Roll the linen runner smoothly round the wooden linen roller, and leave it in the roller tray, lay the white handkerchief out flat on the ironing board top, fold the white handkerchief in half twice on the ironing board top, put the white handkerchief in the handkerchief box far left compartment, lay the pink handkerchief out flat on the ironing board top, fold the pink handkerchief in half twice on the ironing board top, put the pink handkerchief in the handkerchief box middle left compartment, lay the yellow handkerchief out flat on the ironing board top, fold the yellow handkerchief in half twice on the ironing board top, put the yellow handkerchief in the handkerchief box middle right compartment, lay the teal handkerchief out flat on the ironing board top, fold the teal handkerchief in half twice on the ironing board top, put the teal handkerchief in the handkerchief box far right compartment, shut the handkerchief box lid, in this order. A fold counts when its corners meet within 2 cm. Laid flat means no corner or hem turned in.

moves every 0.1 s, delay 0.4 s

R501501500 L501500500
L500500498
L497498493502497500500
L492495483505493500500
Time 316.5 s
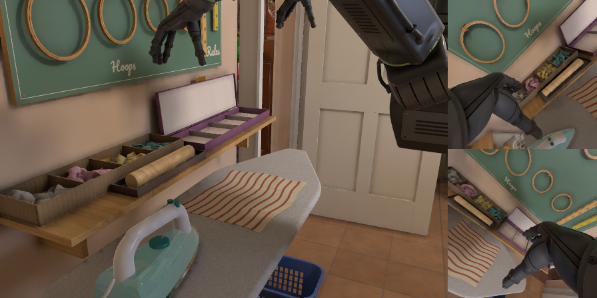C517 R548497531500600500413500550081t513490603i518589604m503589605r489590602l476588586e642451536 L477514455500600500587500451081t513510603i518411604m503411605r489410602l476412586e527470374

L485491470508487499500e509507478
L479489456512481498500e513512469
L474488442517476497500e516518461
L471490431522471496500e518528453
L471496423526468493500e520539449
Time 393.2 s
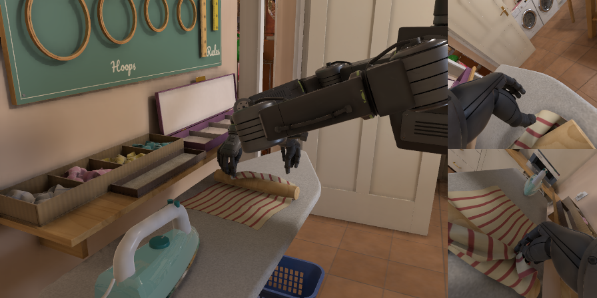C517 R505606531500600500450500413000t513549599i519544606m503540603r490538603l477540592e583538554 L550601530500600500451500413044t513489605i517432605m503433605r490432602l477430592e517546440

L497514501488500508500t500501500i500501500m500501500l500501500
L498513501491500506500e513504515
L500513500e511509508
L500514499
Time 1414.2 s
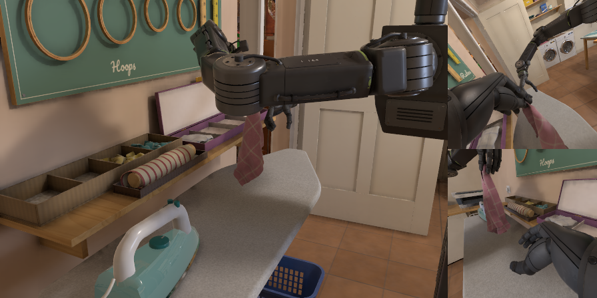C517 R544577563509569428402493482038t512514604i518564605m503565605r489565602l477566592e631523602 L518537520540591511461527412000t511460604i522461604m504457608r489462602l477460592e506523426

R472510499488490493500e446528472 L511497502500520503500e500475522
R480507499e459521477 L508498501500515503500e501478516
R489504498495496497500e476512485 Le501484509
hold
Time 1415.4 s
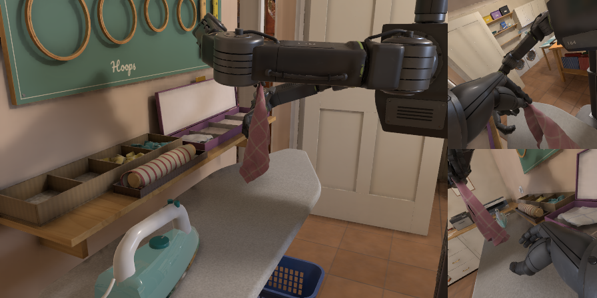C517 R527581562533547418407500462040t512513604i518566605m503566605r489566602l477568592e602539591 L524535521534594495428523435000t511459604i522461604m503456608r489462602l477460592e506512439

hold
hold
hold
hold
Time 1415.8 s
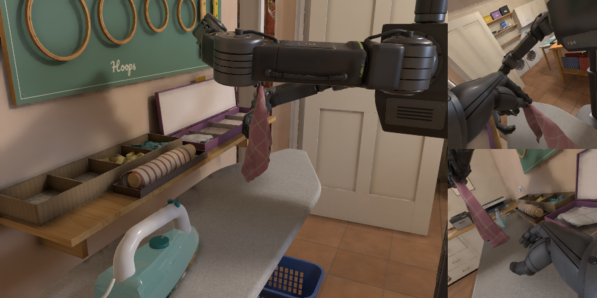C517 R527581562533547418407500462040t512513604i518566605m503566605r489566602l477568592e602539591 L524535521534594496428523435000t511459604i522461604m503456608r489462602l477460592e506512439

hold
hold
hold
hold
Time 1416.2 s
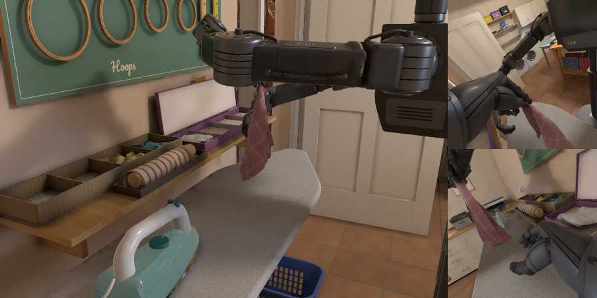C517 R527581562533547418407500462040t512513604i518566605m503566605r489566602l477568592e602539591 L524535521534594496428523435000t511459604i522461604m503456608r489462602l477460592e506512439

hold
hold
hold
hold
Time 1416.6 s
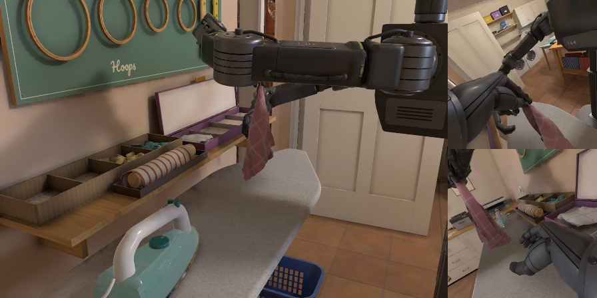C517 R527581562533547418407500462040t512513604i518566605m503566605r489566602l477568592e602539591 L524535521534594496428523435000t511459604i522461604m503456608r489462602l477460592e506512439

hold
hold
hold
hold
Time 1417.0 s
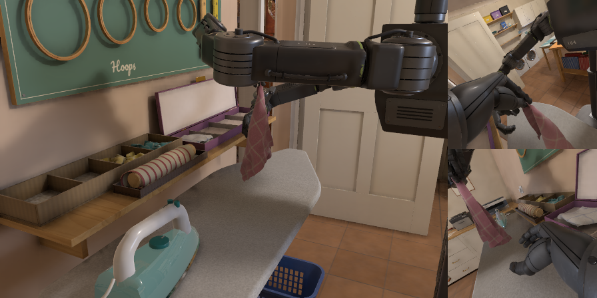C517 R527581562533547418407500462040t512513604i518566605m503566605r489566602l477568592e602539591 L524535521534594496428523435000t511459604i522461604m503456608r489462602l477460592e506512439

hold
hold
hold
hold
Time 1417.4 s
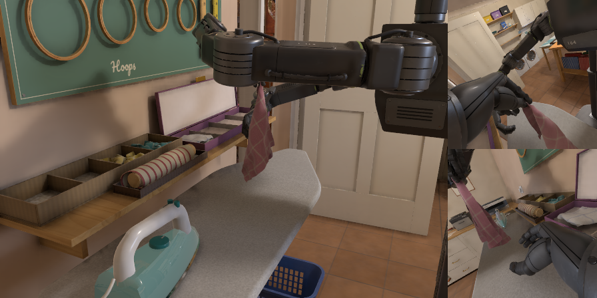C517 R527581562533547418407500462040t512513604i518566605m503566605r489566602l477568592e602539591 L524535521534594496428523435000t511459604i522461604m503456608r489462602l477460592e506512439

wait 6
L500500499504496497500
L500500498508493494500
L499500497512489491500
L500501497514488490500
L499501497515487490500
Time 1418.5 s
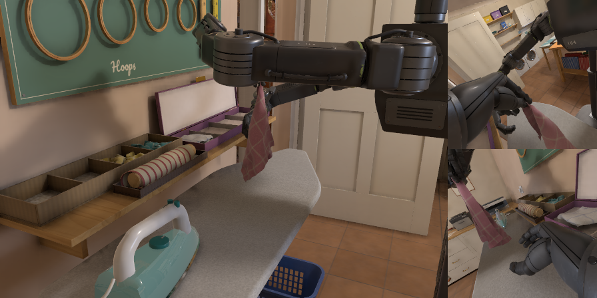C517 R527581562533547418407500462040t512513604i518566605m503566605r489566602l477568592e602539591 L524535521534594496428523435000t511459604i522461604m503456608r489462602l477460592e506512439

L499501498515487490500
L499501498514487490500
L499501498514487490500e506528475
L499501497514487490500
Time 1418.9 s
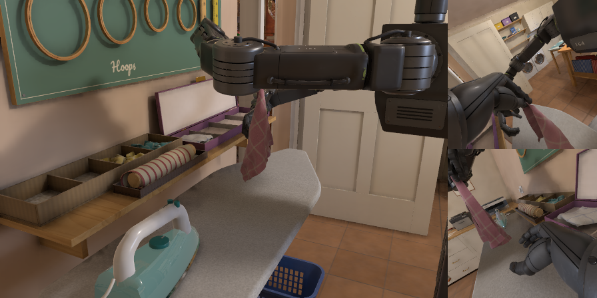C517 R527581562533547418407500462040t512513604i518566605m503566605r489566602l477568592e602539591 L523534521541591508436535432000t511459604i522461604m503457608r489462602l477460592e505516433

L499501497515487489500
L499501497515487489500e510534478
L500502497515488489500e512537481
L500502498514488490500e514540483
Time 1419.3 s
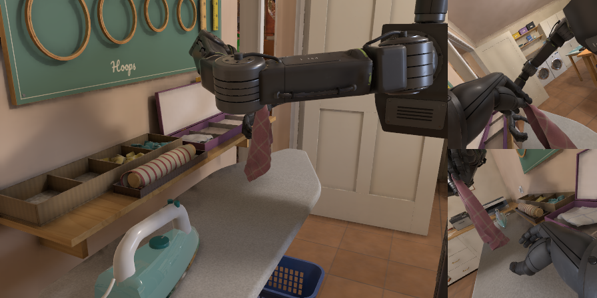C517 R527581562533547418407500462040t512513604i518566605m503566605r489566602l477568592e602539591 L523534521547584527450551431000t511459604i522461604m503457608r489462602l477460592e506523424

L500502498514487490500e517540485
L500502498514487490500e519540487
L500502498515487490500e521541488
L500502498515488490500e523542491
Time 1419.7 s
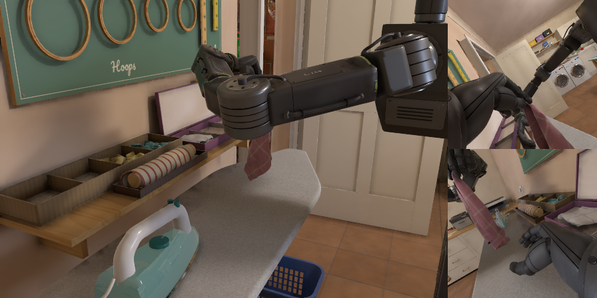C517 R527581562533547418407500462040t512513604i518566605m503566605r489566602l477568592e602539591 L523534521551572546466567434000t511459604i522461605m503457608r489462602l477460592e509533417

L501502498515488490500e525544494
L501502499515487490500e528545497
L501503499514488490500e529543499
L500503499510491492500e523532501
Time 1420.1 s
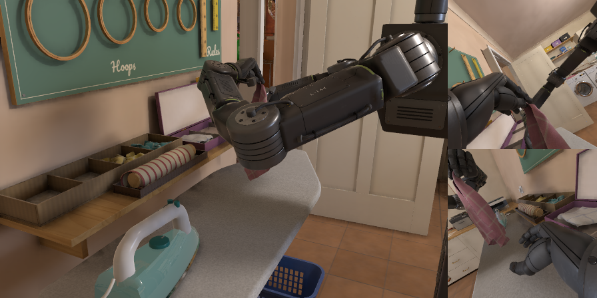C517 R527581562533547418407500462040t512513604i518566605m503566605r489566602l477568592e602539591 L522534521551559563482579441000t511460604i522461605m503457607r489462602l477460592e515545413

L500502499506494495500
hold
hold
L502501499501500500500
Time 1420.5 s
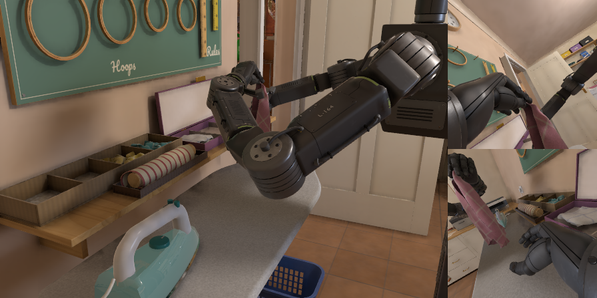C517 R527581562533547418407500462040t512513604i518566605m503566605r489566602l477568592e602539591 L522534521547543577497588453000t511460604i522461605m503457608r489462602l477460592e522558411

L502501499
hold
hold
hold
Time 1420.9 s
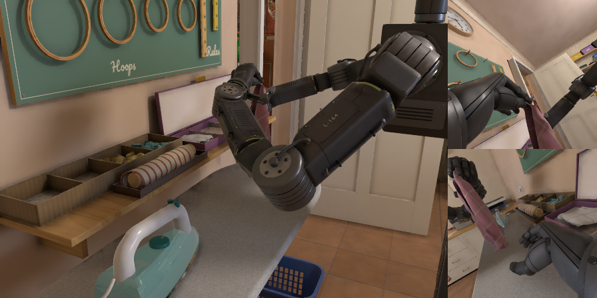C517 R527581562533547418407500462040t512513604i518566605m503566605r489566602l477568592e602539591 L522534521544537582503590457000t511460604i522461605m504457608r489462602l477460592e526563411

hold
hold
hold
hold
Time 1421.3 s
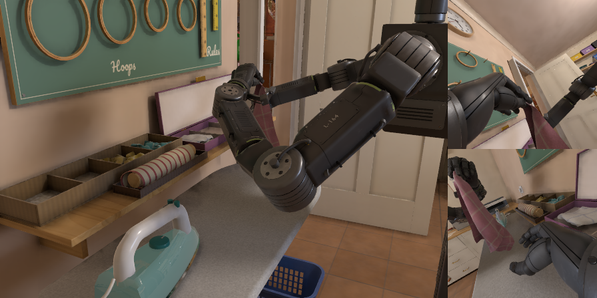C517 R527581562533547418407500462040t512513604i518566605m503566605r489566602l477568592e602539591 L522534521544536582503591458000t511460604i522461605m504457608r489462602l477460592e526563411

hold
hold
hold
hold
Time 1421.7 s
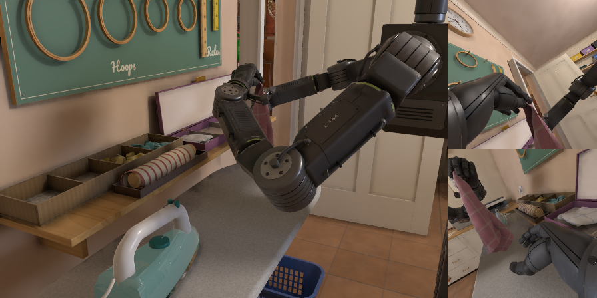C517 R527581562533547418407500462040t512513604i518566605m503566605r489566602l477568592e602539591 L522534521544536582503591458000t511460604i522461605m503457608r489462602l477460592e526563411

hold
hold
hold
hold
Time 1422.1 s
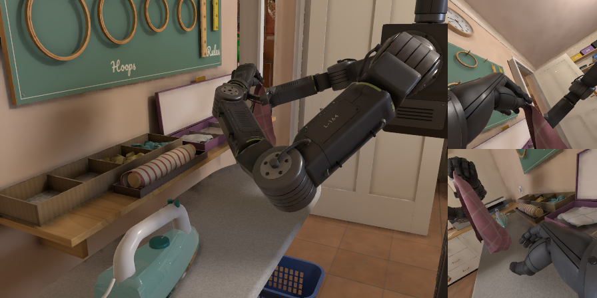C517 R527581562533547418407500462040t512513604i518566605m503566605r489566602l477568592e602539591 L522534521544536582503591458000t511459604i522461605m503457608r489462602l477460592e526563411

hold
hold
hold
hold
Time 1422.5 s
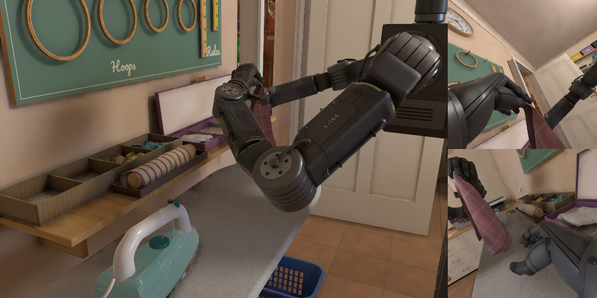C517 R527581562533547418407500462040t512513604i518566605m503566605r489566602l477568592e602539591 L522534521544536582503591458000t511459604i522461605m503457608r489462602l477460592e526563411

hold
hold
hold
hold
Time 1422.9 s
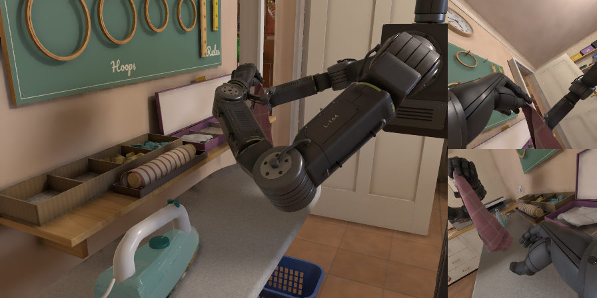C517 R527581562533547418407500462040t512513604i518566605m503566605r489566602l477568592e602539591 L522534521544536582503591458000t511459604i522461605m503457608r489462602l477460592e526563411

hold
hold
hold
hold
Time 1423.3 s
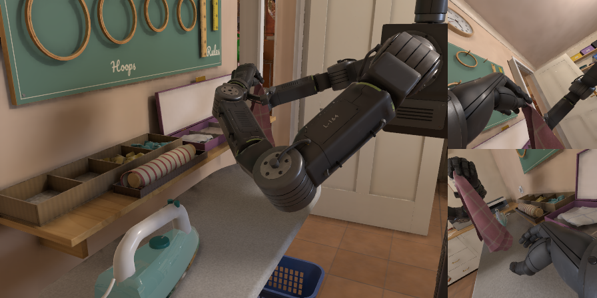C517 R527581562533547418407500462040t512513604i518566605m503566605r489566602l477568592e602539591 L522534521544536582503591458000t511459604i522461605m503457608r489462602l477460592e526563411

hold
hold
hold
hold
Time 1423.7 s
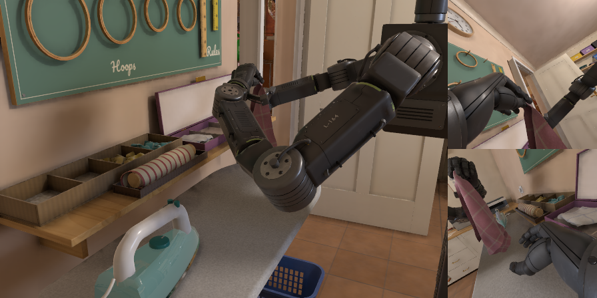C517 R527581562533547418407500462040t512513604i518566605m503566605r489566602l477568592e602539591 L522534521544536582503591458000t511459604i522461605m503456608r489462602l477460592e526563411

hold
hold
hold
hold
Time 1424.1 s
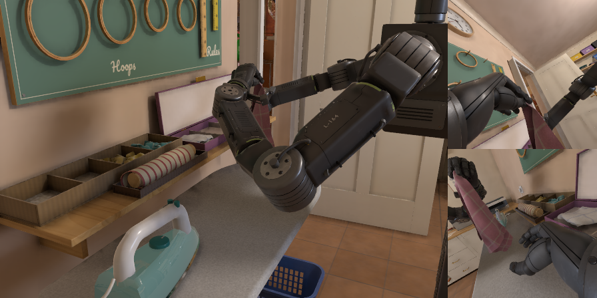C517 R527581562533547418407500462040t512513604i518566605m503566605r489566602l477568592e602539591 L522534521544536582503591458000t510459604i522461605m503456608r489462602l477460592e526563411

hold
hold
hold
hold
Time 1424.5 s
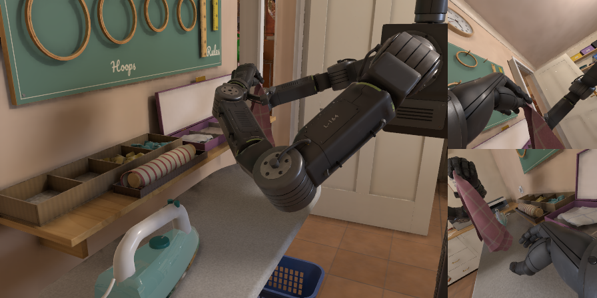C517 R527581562533547418407500462040t512513604i518566605m503566605r489566602l477568592e602539591 L522534521544536582503591458000t511458604i522461605m503456608r489462602l477460592e526563411

hold
hold
hold
hold
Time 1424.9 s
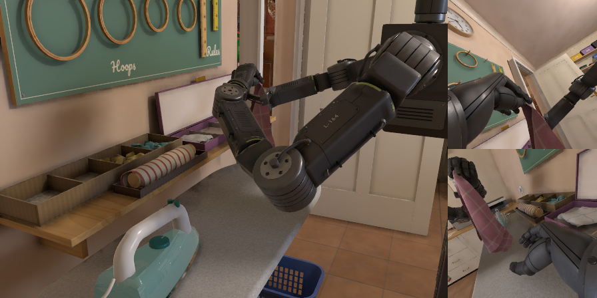C517 R527581562533547418407500462040t512513604i518566605m503566605r489566602l477568592e602539591 L522534521544536582503591458000t510458604i522461605m503456608r489462602l477460592e526563411

hold
hold
hold
hold
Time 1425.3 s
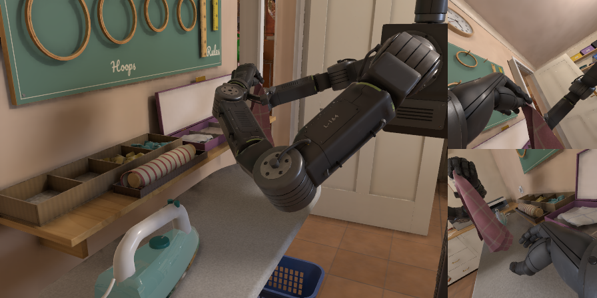C517 R527581562533547418407500462040t512513604i518566605m503566605r489566602l477568592e602539591 L522534521544536582503591458000t510458604i522461604m503456608r489462602l477460592e526563411

hold
hold
hold
hold
